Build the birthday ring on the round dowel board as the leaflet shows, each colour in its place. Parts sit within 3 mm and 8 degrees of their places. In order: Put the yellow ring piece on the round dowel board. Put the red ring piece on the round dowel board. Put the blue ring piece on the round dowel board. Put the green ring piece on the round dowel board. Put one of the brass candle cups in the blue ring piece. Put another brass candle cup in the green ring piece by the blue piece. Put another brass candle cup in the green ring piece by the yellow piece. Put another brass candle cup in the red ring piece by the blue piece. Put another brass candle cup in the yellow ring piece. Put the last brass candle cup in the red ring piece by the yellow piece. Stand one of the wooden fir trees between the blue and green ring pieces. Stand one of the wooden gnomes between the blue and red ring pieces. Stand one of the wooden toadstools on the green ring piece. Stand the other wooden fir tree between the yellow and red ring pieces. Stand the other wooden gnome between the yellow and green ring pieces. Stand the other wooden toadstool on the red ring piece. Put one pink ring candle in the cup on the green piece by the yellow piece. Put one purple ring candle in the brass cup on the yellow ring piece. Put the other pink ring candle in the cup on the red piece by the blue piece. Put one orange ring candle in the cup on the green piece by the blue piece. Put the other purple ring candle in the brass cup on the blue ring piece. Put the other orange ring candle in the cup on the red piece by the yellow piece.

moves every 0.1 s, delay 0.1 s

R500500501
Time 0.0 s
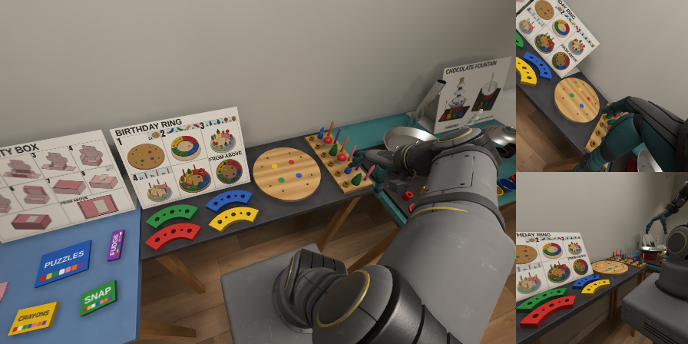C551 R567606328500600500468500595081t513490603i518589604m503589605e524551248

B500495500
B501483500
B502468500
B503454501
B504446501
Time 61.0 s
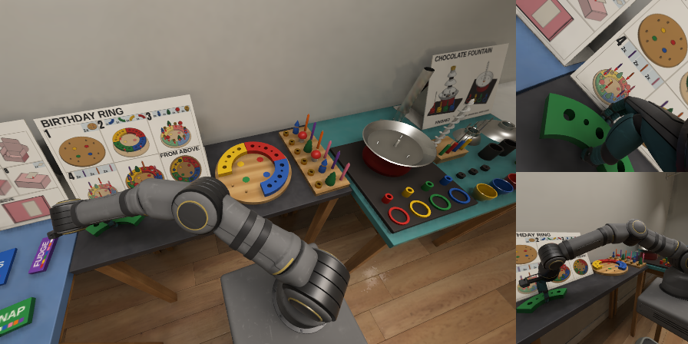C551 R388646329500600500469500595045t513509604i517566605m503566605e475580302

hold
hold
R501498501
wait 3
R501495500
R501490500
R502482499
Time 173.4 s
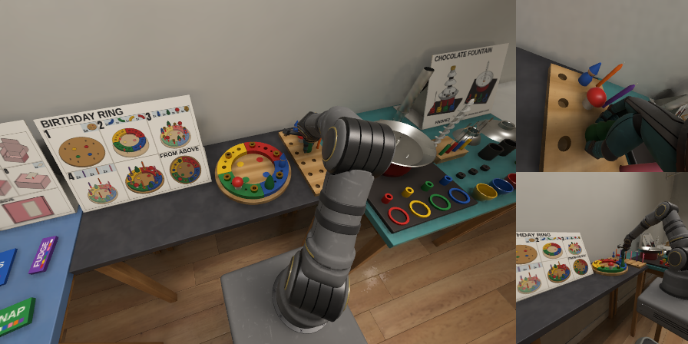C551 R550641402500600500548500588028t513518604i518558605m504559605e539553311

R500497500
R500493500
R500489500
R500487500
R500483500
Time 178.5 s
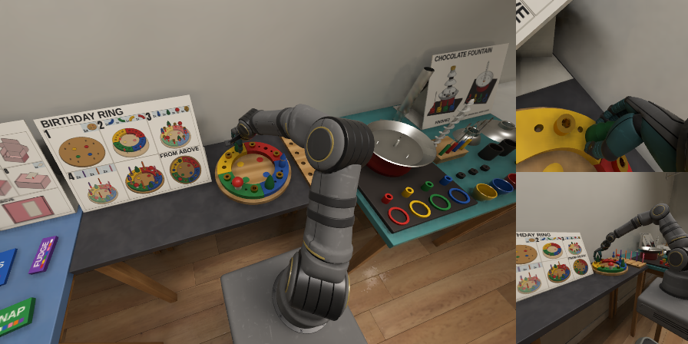C551 R480636398496600500459498591030t513517605i517558606m504559606e534556316

Rt500499500i500503500m500503500
Rt500498500i500503500m500503500
Rt500493500i500508500m500508500
Rt500495500
Ri501505500m500505499
hold
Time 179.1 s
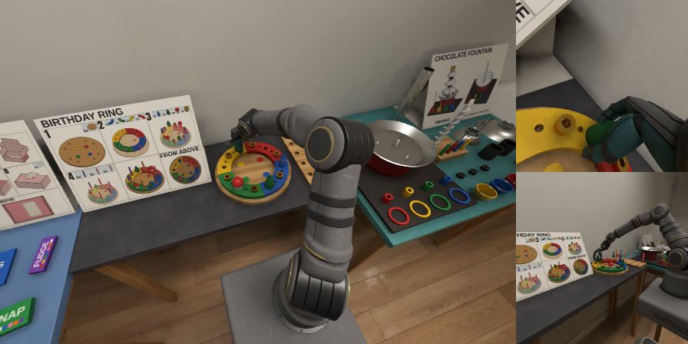C551 R480637398496600500459498591044t513511605i517567606m504568606e534556316

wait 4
R501495500
R500489500
R500481500
R500474501
R501468501e508495492
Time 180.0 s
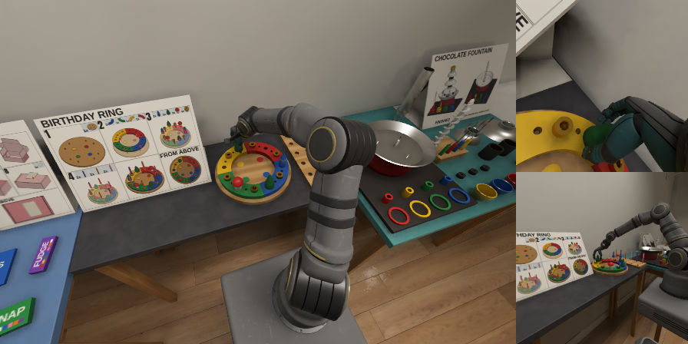C551 R480634398496600500459498591045t513511605i518568606m504569605e534555315

R504464502500501500500m500499500
R514469507500504500500
R525477513500509499500t500501500i500499500
R538488520500514499500
R547495525500518499500i500500499
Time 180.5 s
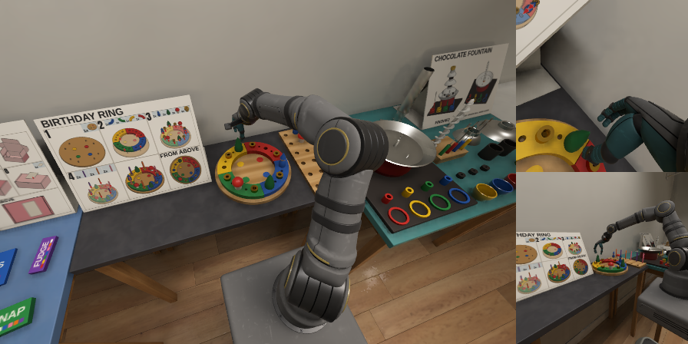C551 R484621400496600500463498593045t513511605i518568606m504568605e537553312

R552499529499521499500t500505500i500497500m500498500
R553500530499522499500t500502500i500498500
R554500531500522498500t500504500i500497500
R557499531500522498500t499500500i500499500
R558498531500522498500t500499500m500499500e505515516
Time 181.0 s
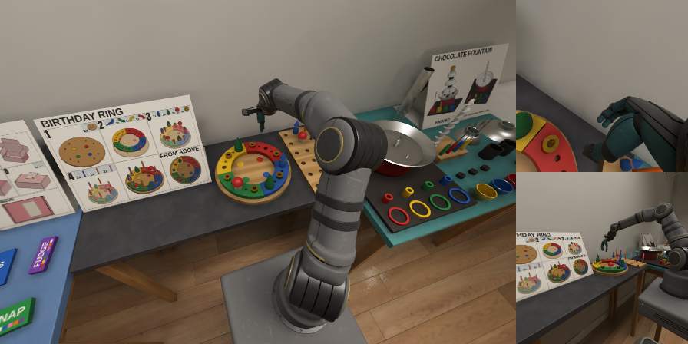C551 R505620412498600500492500600039t513514605i518565605m504566605e537555314

R558498530500522498500t500499500
R555501528500520499500
R551504525500517499500
R546510521500511499500
R540516516500506499500
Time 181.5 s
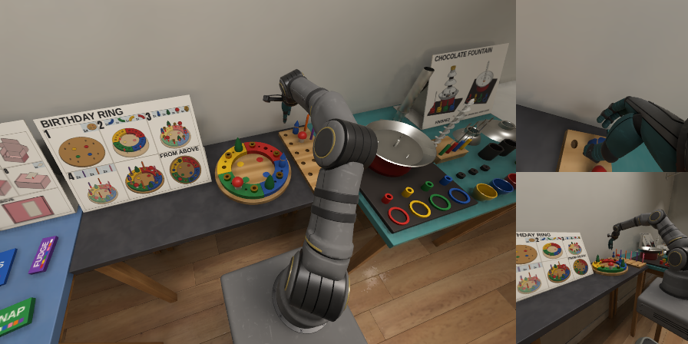C551 R529620424499600500522500597039t513514605i518565605m504565605e539562322

R528524511
R516530506
R505533503
R501533500
R499528500
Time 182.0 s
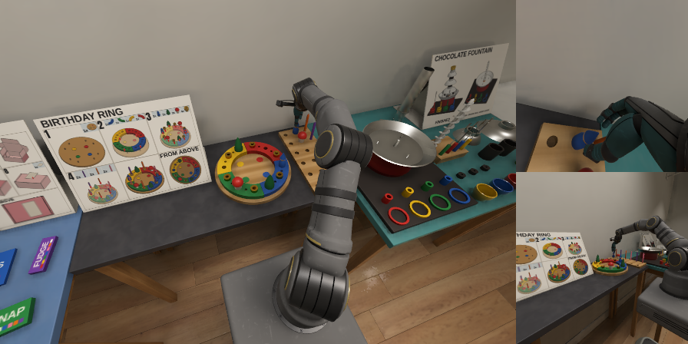C551 R540630429500600499527501596039t513514605i518565605m504565605e542569326

R499523500
R499517500
R500512500
hold
R500503500
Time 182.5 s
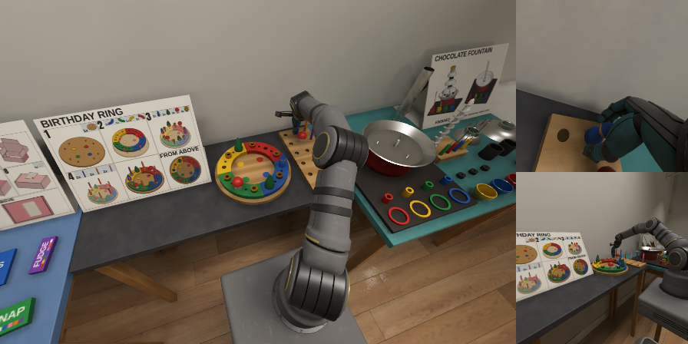C551 R540639429500600500527500596039t513514605i518565605m504565605e542571328

hold
Rt500503500i500497500m500497500
Rt500505500i500495500m500495500
Rt500505500i500495500
Rt500505500i500495500m500495500
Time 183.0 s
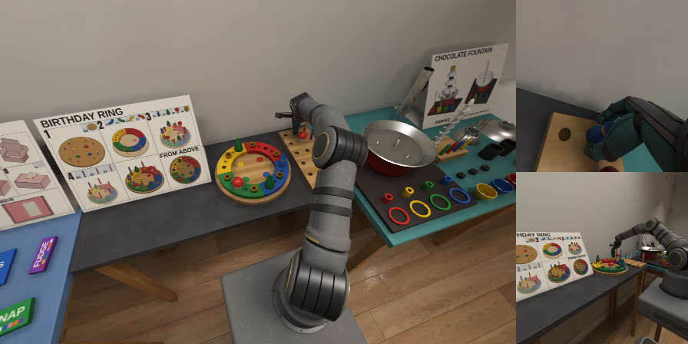C551 R540640429500600500527500596034t513516605i518562605m504563605e541571328

Rt500505500i500495500m500495500
Rt500505500i500495500m500495500
Rt500505500i500495500m500495500
Rt500500499i500495500m500495500
Rt500505498i500497499m500499499
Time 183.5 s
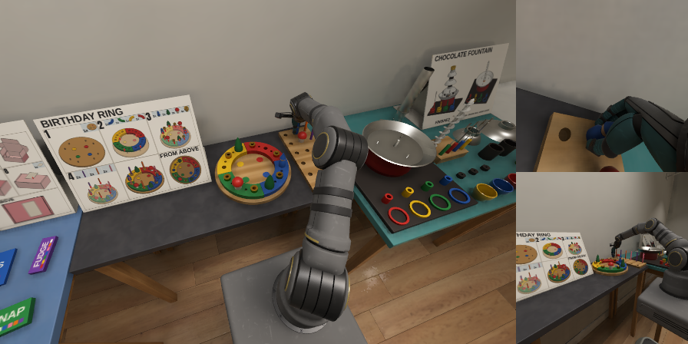C551 R540640429500600500527500596022t513521605i518556606m504556605e541571328

Rt501511497i500495498m500499499
Rt501516496i499493497m500498498
Rm500496499
Ri499492498
hold
